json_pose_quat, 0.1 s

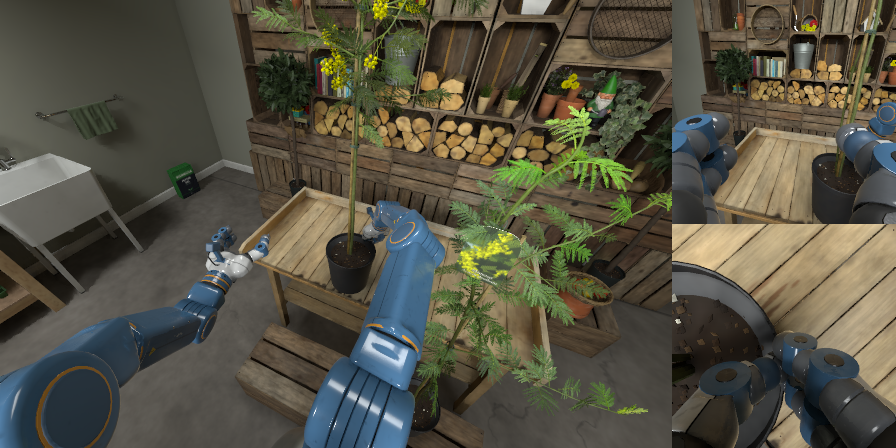R 226 -831 1048, 28 -30 -91, -70 -71 2, 0, tips 0 -6 113, 18 1 115, -17 7 119. L 434 -404 1316, 20 -97 10, -98 -19 10, 80, tips 0 52 116, 15 -50 118, -15 -50 118. Camera 17 -77 1771, 34 -68 -65, -90 -44 0
{"right": {"position": [0.226, -0.831, 1.048], "rotation": [0.088, 0.904, -0.371, 0.192], "gripper": 0.000, "thumb": [0.000, -0.006, 0.113], "index": [0.018, 0.001, 0.115], "middle": [-0.017, 0.007, 0.119]}, "left": {"position": [0.434, -0.404, 1.316], "rotation": [0.498, 0.540, -0.396, 0.551], "gripper": 0.080, "thumb": [0.000, 0.052, 0.116], "index": [0.015, -0.050, 0.118], "middle": [-0.015, -0.050, 0.118]}}

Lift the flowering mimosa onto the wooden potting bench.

{"right": {"position": [0.220, -0.821, 1.046], "rotation": [0.093, 0.908, -0.374, 0.164], "thumb": [0.000, -0.009, 0.113], "index": [0.017, 0.004, 0.113], "middle": [-0.018, 0.010, 0.119]}, "left": {"position": [0.434, -0.403, 1.315], "middle": [-0.015, -0.051, 0.118]}}
